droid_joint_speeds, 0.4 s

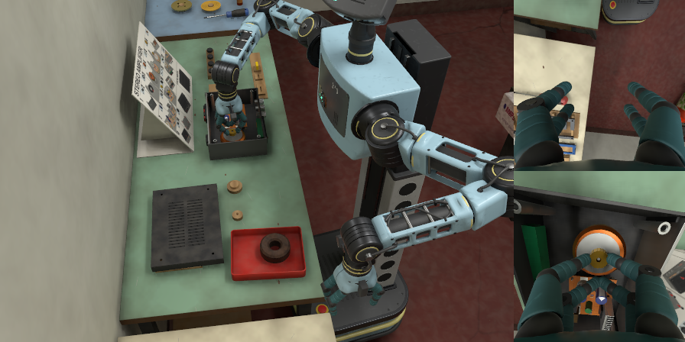R joints 42 77 -60 130 71 -83 53, 345 -279 887, 0 0 -100, 100 -2 0, 17, tips 18 -17 129, 19 16 130, -19 5 127, -19 -5 126. L joints 69 126 -74 129 98 -81 3, 247 479 1001, 0 0 -100, -100 2 0, 76, tips 19 46 131, 19 -46 131, -19 -46 131, -19 46 132. Torso joints 720. Base. Camera 561 986 2030, -16 -67 -73, -96 27 -4

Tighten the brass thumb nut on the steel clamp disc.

[-0.02, 0.01, 0.01, 0.02, -0.01, 0.01, 0.16, 0.97, 0.000, 0.000, 0.000, 0.000, 0.000, 0.000, 0.000, 0.000, 0.000, 0.000, 0.000, 0.000, 0.00, 0.00, 0.00, 0.00, 0.00, 0.00, 0.00, 0.33, 0.000, 0.000, 0.000, 0.000, 0.000, 0.000, 0.000, 0.000, 0.000, 0.000, 0.000, 0.000, 0.000, 0.000, 0.000, 0.000]
